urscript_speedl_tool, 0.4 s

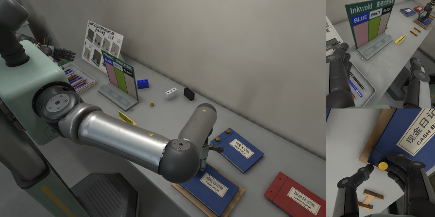R 122 842 497, -1 100 -1, -12 -1 -99, 30, tips 0 -24 145, 23 23 147, 0 24 147, -23 22 147. L -569 638 1033, 85 51 -10, -3 -14 -99, 126, tips 0 76 145, 23 -74 147, 0 -74 147, -23 -74 147. Base. Camera 900, -3 71 71, 100 4 0

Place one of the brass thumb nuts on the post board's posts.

speedl(in_tool([0.001, 0.000, 0.006, 0.00, -0.01, -2.15]), a=5) # right
rq_move(196) # right
set_thumb([0.000, 0.000, 0.000]) # right
set_index([0.000, 0.000, 0.000]) # right
set_middle([0.000, 0.000, 0.000]) # right
set_ring([0.000, 0.000, 0.000]) # right
speedl(in_tool([0.000, 0.000, 0.000, 0.00, 0.00, 0.00]), a=5) # left
rq_move(0) # left
set_thumb([0.000, 0.000, 0.000]) # left
set_index([0.000, 0.000, 0.000]) # left
set_middle([0.000, 0.000, 0.000]) # left
set_ring([0.000, 0.000, 0.000]) # left
set_base([0.000, 0.000, 0.000])
